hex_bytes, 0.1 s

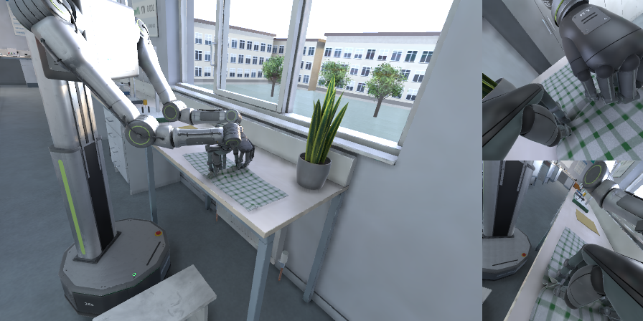R -80 498 955, 3 100 3, -50 -1 86, 0, tips 19 46 148, 29 63 149, 5 63 150, -15 58 145, -32 59 130. L 33 496 1040, -2 100 -3, -58 2 82, 0, tips 19 -45 149, 26 -62 150, 2 -60 149, -15 -57 145, -32 -60 129. Camera 1380, 4 41 91, 100 -9 0

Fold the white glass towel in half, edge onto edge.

7FB7F17A2800800800FFF8008008008008008008008008008008008008008008008047F079E800800800FF1800800800800800800800800800800800800800800800
